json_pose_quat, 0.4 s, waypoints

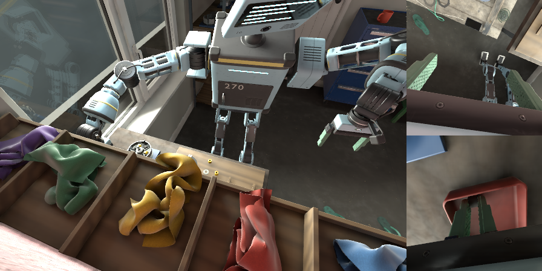R 491 -626 848, 1 0 -100, 98 -18 1, 13. L 433 340 1122, 0 0 -100, 0 -100 0, 110. Base. Camera 940 -54 1685, -63 -12 -76, -18 98 -1
{"right": {"position": [0.491, -0.626, 0.848], "rotation": [0.001, 0.767, 0.642, 0.004], "gripper": 0.013}, "left": {"position": [0.433, 0.340, 1.122], "rotation": [0.000, -1.000, 0.000, 0.000], "gripper": 0.110}, "base": [0.000, 0.000, 0.000]}

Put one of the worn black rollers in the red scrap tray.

{"right": {"position": [0.490, -0.626, 0.845], "rotation": [0.002, 0.766, 0.643, 0.004], "gripper": 0.010}, "left": {"position": [0.432, 0.340, 1.122]}}
